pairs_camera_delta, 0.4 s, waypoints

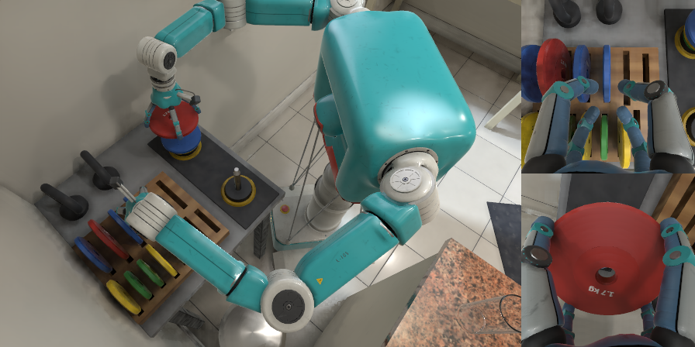R -255 -162 922, -7 53 84, -91 31 -26, 126, tips 0 -77 121, 75 0 122, 0 73 122, -75 0 121. L -295 89 781, -44 4 90, 4 -100 7, 35, tips 0 24 124, 24 0 123, 0 -24 123, -24 0 123. Base. Camera 1670, 2 -47 -88

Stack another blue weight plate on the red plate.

R: position x=-1 y=-9 z=+19 rotation rx=+3.8 ry=+2.7 rz=-1.7 grip=-5 thumb thumb_x=+0 thumb_y=+30 thumb_z=+7 index index_x=-47 index_y=+0 index_z=+5 middle middle_x=+0 middle_y=-46 middle_z=+4 ring ring_x=+45 ring_y=+0 ring_z=+6 | L: position x=-21 y=+10 z=+49 rotation rx=+0.0 ry=-0.3 rz=+0.0 index index_x=+0 index_y=+0 index_z=+0 middle middle_x=+0 middle_y=+0 middle_z=+0 ring ring_x=+0 ring_y=+0 ring_z=+0 | base forward=+0 left=+0 turn_left=+0.0
